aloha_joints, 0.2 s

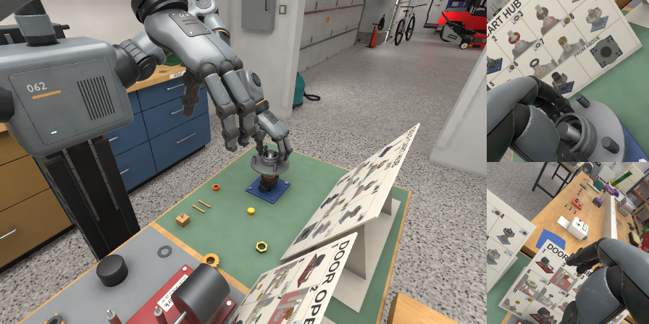R joints 98 39 -53 73 -114 95 -130, 611 22 404, 0 0 -100, 100 0 0, 96, tips 17 -13 122, 29 106 123, 6 107 125, -18 107 121. L joints -33 117 10 129 51 -34 75, 507 347 132, 0 0 -100, -100 -7 0, 50, tips 17 -13 124, 26 -79 124, 6 -78 124, -14 -42 56. Torso joints 684. Camera 843 -201 554, -52 64 -57, 78 63 0
[-0.575, 2.045, 0.173, 2.256, 0.898, -0.599, 1.301, 0.52, 0.017, -0.013, 0.124, 0.026, -0.079, 0.124, 0.006, -0.078, 0.124, -0.014, -0.042, 0.056, 1.717, 0.676, -0.917, 1.274, -1.989, 1.653, -2.266, 1.00, 0.017, -0.013, 0.122, 0.029, 0.106, 0.123, 0.006, 0.107, 0.125, -0.018, 0.107, 0.121, 0.684]

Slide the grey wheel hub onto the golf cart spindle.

[-0.620, 2.077, 0.179, 2.244, 0.845, -0.564, 1.362, 0.36, 0.019, -0.045, 0.116, 0.026, -0.063, 0.121, 0.006, -0.061, 0.120, -0.013, -0.042, 0.057, 1.716, 0.678, -0.916, 1.278, -1.989, 1.654, -2.265, 1.00, 0.017, -0.013, 0.122, 0.029, 0.106, 0.124, 0.006, 0.107, 0.125, -0.018, 0.107, 0.121, 0.685]
